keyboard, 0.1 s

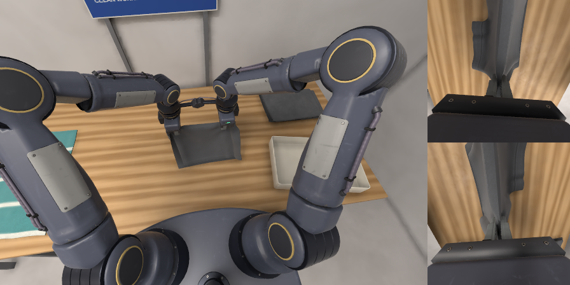R 38 593 449, -1 100 9, -13 -10 99, 8. L -141 594 423, -1 100 9, 13 9 -99, 7. Base. Head -8 58. Camera 778, 0 85 53, 100 0 0

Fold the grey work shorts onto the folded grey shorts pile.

R> r10 w2 i1 x3 L> r10 w2 i1 x2
